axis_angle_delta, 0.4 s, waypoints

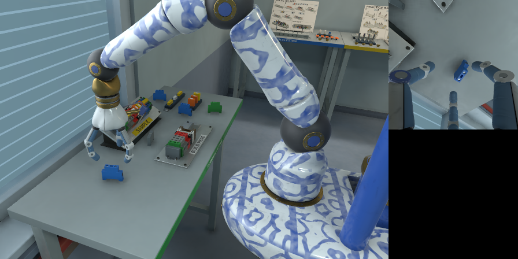R 548 29 79, 0 -1 -100, -15 99 -1, 81, tips 0 -48 147, 42 24 147, -42 24 147. Base. Camera 185 648 551, 19 -85 -49, -97 -23 4

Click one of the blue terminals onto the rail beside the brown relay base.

position: 0.1 0.3 -4.4; rotation: 0.66 -0.44 0.61 0.4; gripper: 8.1; thumb: 0.0 0.0 0.0; index: 0.0 -0.1 0.0; middle: 0.0 0.0 0.0
base: 0.0 0.0 0.0
